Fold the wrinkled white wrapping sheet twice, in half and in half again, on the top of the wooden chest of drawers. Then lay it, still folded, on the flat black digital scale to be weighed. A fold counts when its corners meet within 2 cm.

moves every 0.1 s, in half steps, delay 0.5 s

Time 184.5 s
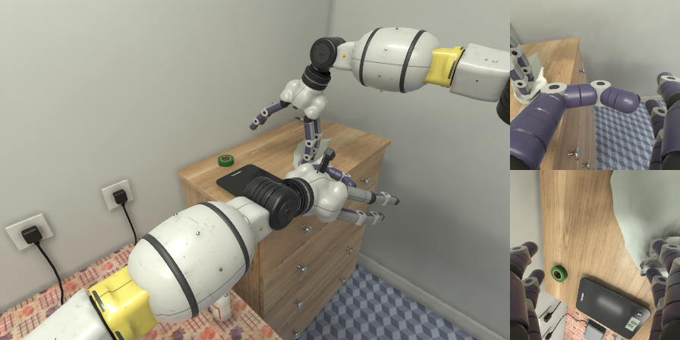C532 R526611481466591522577541451202t530383735i529617734m471617735r471383735e637539378 L565613412567534565566513426065t529625733i529535656m471383735r471617735e431588267

hold
hold
hold
R499500497500502500500
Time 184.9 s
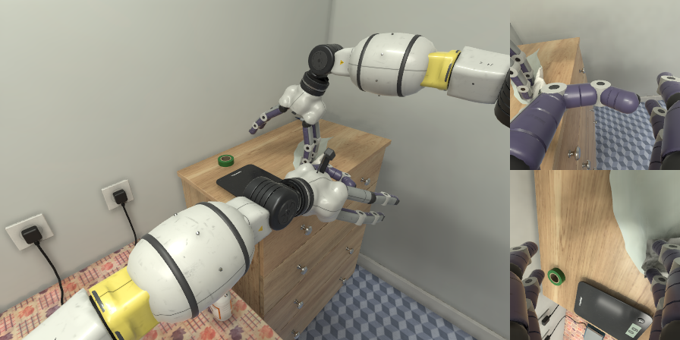C532 R526615482466591522577540451202t530383735i529617734m471617735r471383735e636539378 L565613412567534565565513426065t529625733i529535656m471383735r471617735e431588267

R499502497500506500500
R498502495500510500500
R499502493500512500500
R498502490498514499500i500500501m500501499
R497502492498514499500
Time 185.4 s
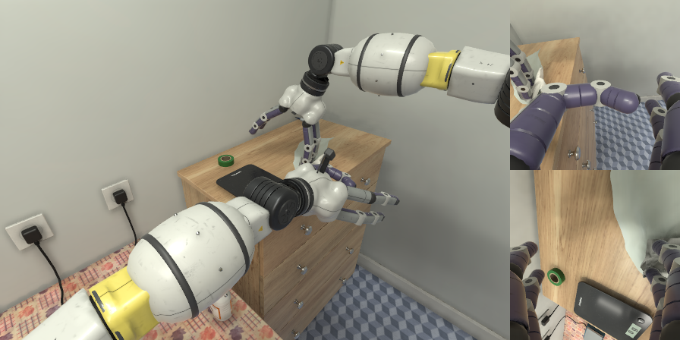C532 R526615482466592522577540450202t530383735i529617734m471616735r471383735e636539378 L565613412567534565565513426065t529625733i529535656m471383735r471617735e431588267

R497502492501512498500
R499502493501512498500
R497500492498514499500m500500501
R497502492498512499500
